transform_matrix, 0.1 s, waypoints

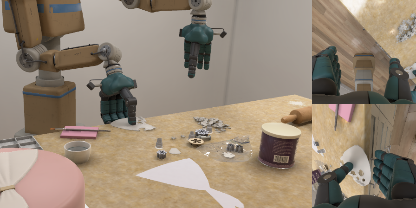R 465 -316 -3, 38 -39 -84, -59 59 -55, 65, tips 0 -48 180, 43 42 184, 14 42 184, -14 42 184, -43 42 184. L 662 -7 156, 0 0 -100, 0 -100 0, 156, tips 0 97 180, 43 -93 183, 14 -93 183, -14 -93 183, -43 -93 183. Camera 815 -1515 456, -19 94 -30, 97 22 6
right matrix: -0.714 -0.588 0.381 0.465 -0.701 0.595 -0.394 -0.316 0.005 -0.548 -0.837 -0.003; gripper: 0.065; thumb: 0.000 -0.048 0.180; index: 0.043 0.042 0.184; middle: 0.014 0.042 0.184; ring: -0.014 0.042 0.184; little: -0.043 0.042 0.184
left matrix: 1.000 0.004 -0.003 0.662 0.004 -1.000 0.002 -0.007 -0.003 -0.002 -1.000 0.156; gripper: 0.156; thumb: 0.000 0.097 0.180; index: 0.043 -0.093 0.183; middle: 0.014 -0.093 0.183; ring: -0.014 -0.093 0.183; little: -0.043 -0.093 0.183

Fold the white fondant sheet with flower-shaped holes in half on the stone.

right matrix: -0.713 -0.571 0.406 0.469 -0.701 0.576 -0.421 -0.320 0.007 -0.585 -0.811 -0.005; gripper: 0.056; thumb: 0.000 -0.047 0.181; index: 0.043 0.035 0.184; middle: 0.014 0.035 0.184; ring: -0.014 0.035 0.184; little: -0.043 0.035 0.184
left matrix: 1.000 0.003 -0.002 0.663 0.003 -1.000 0.001 -0.008 -0.002 -0.001 -1.000 0.156
